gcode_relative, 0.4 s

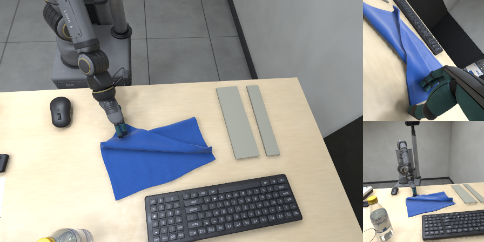R 398 161 864, 7 2 -100, 96 27 7, 40, tips 13 13 104, 18 66 105, 3 65 105. Camera 722 272 1537, -43 12 -89, 12 99 7

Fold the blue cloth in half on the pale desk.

G91 G1 X3.2 Y1.2 Z0.1 A0.0 B0.0 C0.0 S29.0
M100 (thumb) 0.1 4.9 0.0
M100 (index) 0.1 -5.8 0.3
M100 (middle) 0.0 -5.4 0.1
